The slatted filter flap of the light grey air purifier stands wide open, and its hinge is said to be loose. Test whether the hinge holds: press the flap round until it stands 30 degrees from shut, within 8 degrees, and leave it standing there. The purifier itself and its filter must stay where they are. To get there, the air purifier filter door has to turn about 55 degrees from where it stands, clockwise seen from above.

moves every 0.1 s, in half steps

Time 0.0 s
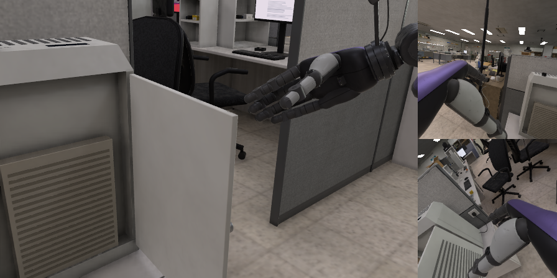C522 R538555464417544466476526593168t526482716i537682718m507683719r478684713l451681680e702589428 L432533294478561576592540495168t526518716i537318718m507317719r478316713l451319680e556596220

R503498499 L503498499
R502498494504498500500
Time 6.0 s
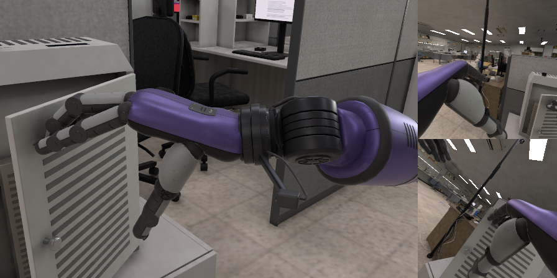C522 R459569380430571509429430508168t526482716i537682718m507683719r478684713l451681680e643568421 L432533295477561576592540495168t526518716i537318718m507317719r478316713l451319680e556596220

R497498501499500502500e491486512 L501498496
Re495492507
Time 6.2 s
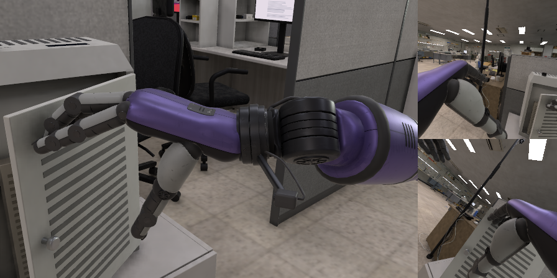C522 R458569380430571509430429509168t526482716i537682718m507683719r478684713l451681680e642567422 L432533294477561576592540495168t526518716i537318718m507317719r478316713l451319680e556596220

hold
hold
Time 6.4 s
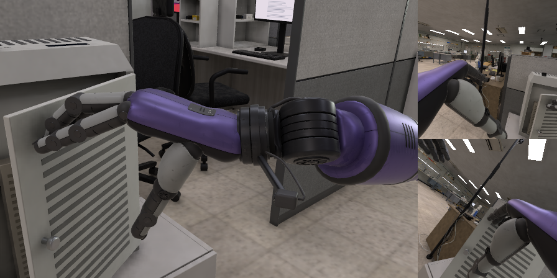C522 R458569380430571508430429509168t526482716i537682718m507683719r478684713l451681680e642567422 L432533294478561576592540495168t526518716i537318718m507317719r478316713l451319680e556596220

R513498494e499492513
R528496489e505490526
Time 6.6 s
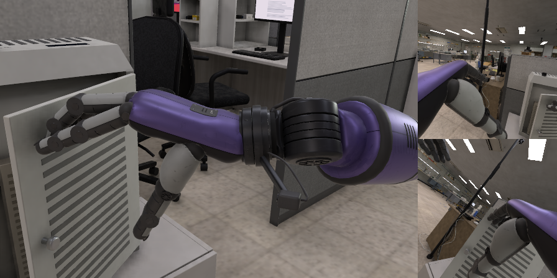C522 R460569380430571509430429509168t526482716i537682718m507683719r478684713l451681680e643567423 L432533294478561576592540495168t526518716i537318718m507317719r478316713l451319680e556596220

R546492486e516492536
R560492482e526498533
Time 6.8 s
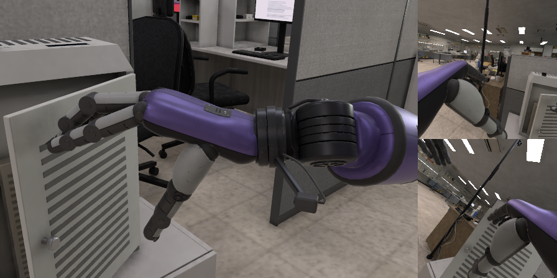C522 R464568379429570509431429509168t526482716i537682718m507683719r478684713l451681680e645567426 L432533294478561576592540495168t526518716i537318718m507317719r478316713l451319680e556596220

R572490480e534506528
R578484481e537510527
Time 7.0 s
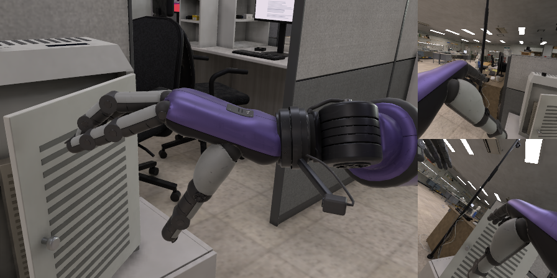C522 R474566376429569509431428509168t526482716i537682718m507683719r478684713l451681680e650569428 L432533294478561576592540495168t526518716i537318718m507317719r478316713l451319680e556596220

R584480481e539508528
R586478484e540506530
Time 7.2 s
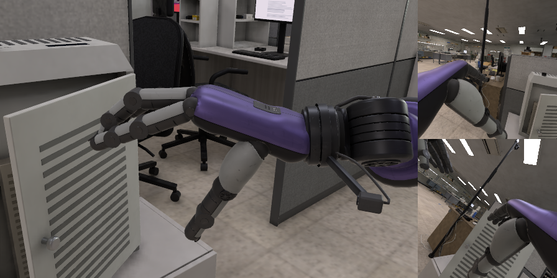C522 R483564375428569509431428509168t526481716i537682718m507683719r478684713l451681680e656572430 L432533294478561576592540495168t526518716i537318718m507317719r478316713l451319680e556596220

R586474484e538502530
R582474487e533498530
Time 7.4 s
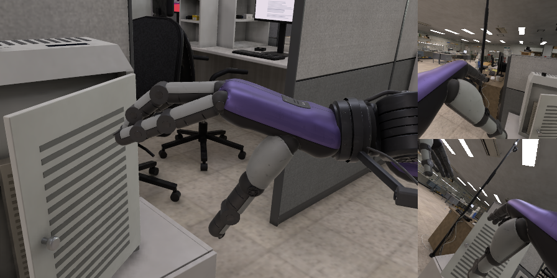C522 R493561373428569509431428509168t526481716i537682718m507683719r478684713l451681680e661573433 L432533294478561576592540495168t526518716i537318718m507317719r478316713l451319680e556596220

R564478490e522494526
R541484492
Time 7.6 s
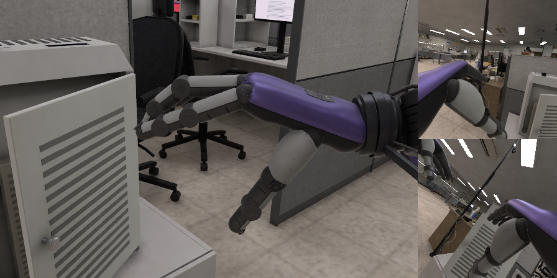C522 R498559373428569509431428509168t526481716i537682718m507683719r478684713l451681680e665574434 L432533294478561576592540495168t526518716i537318718m507317719r478316713l451319680e556596220

R519494495
hold
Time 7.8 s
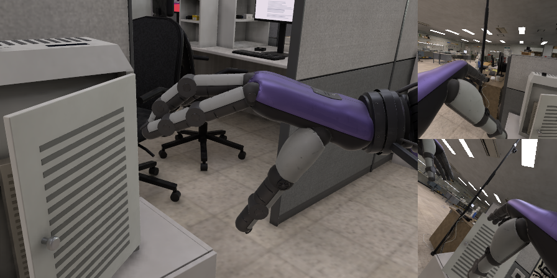C522 R500559373429570509431428509168t526481716i537682718m507683719r478684713l451681680e666574435 L432533294478561576592540495168t526518716i537318718m507317719r478316713l451319680e556596220

R501498498
hold
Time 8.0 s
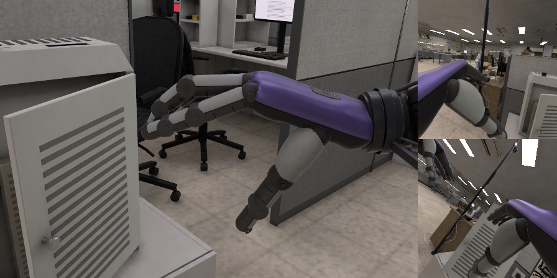C522 R500559373429570509430429509168t526481716i537682718m507683719r478684713l451681680e665574435 L432533294478561576592540495168t526518716i537318718m507317719r478316713l451319680e556596220

hold
hold
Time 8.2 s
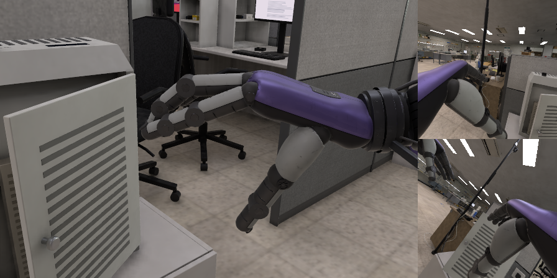C522 R500559373430571508430429509168t526481716i537682718m507683719r478684713l451681680e665574436 L432533294478561576592540495168t526518716i537318718m507317719r478316713l451319680e556596220

hold
hold
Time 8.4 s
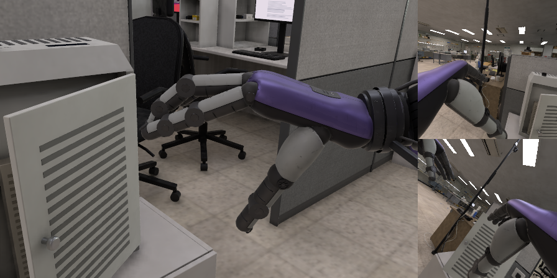C522 R500559373430571508430429509168t526481716i537682718m507683719r478684713l451681680e665574436 L432533294478561576592540495168t526518716i537318718m507317719r478316713l451319680e556596220

hold
hold
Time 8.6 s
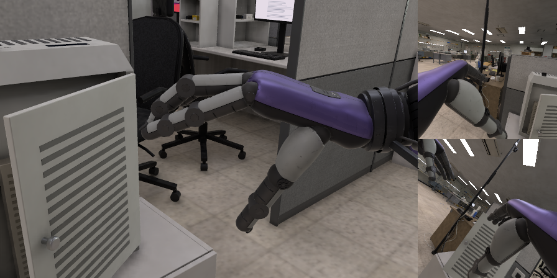C522 R500559373430571508430429509168t526481716i537682718m507683719r478684713l451681680e665574436 L432533294478561576592540495168t526518716i537318718m507317719r478316713l451319680e556596220

hold
hold
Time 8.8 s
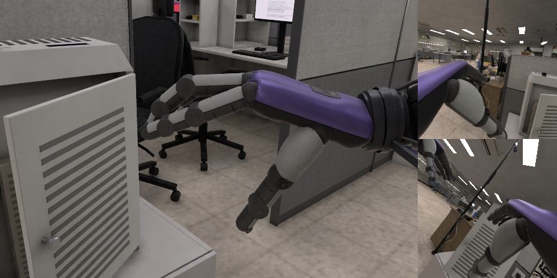C522 R500559373430571508430429509168t526481716i537682718m507683719r478684713l451681680e665574436 L432533294478561576592540495168t526518716i537318718m507317719r478316713l451319680e556596220

hold
hold
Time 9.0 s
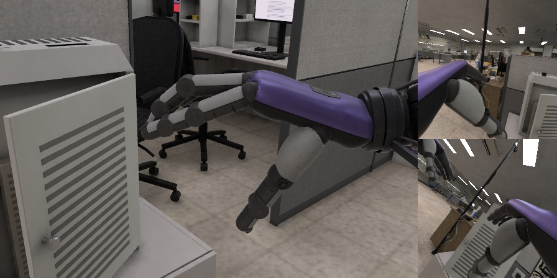C522 R500559373430571508430429509168t526481716i537682718m507683719r478684713l451681680e665574436 L432533294478561576592540495168t526518716i537318718m507317719r478316713l451319680e556596220

hold
hold
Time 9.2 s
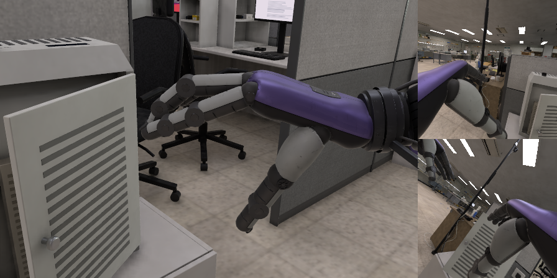C522 R500559373430571508430429509168t526481716i537682718m507683719r478684713l451681680e665574436 L432533294478561576592540495168t526518716i537318718m507317719r478316713l451319680e556596220

hold
hold
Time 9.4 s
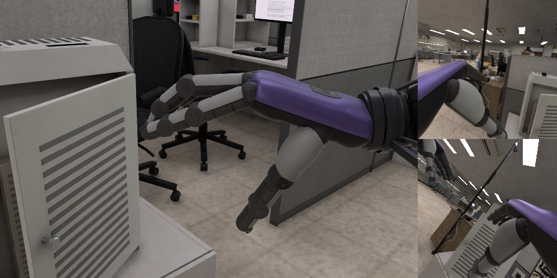C522 R500559373430571508430429509168t526481716i537682718m507683719r478684713l451681680e665574436 L432533294478561576592540495168t526518716i537318718m507317719r478316713l451319680e556596220

done
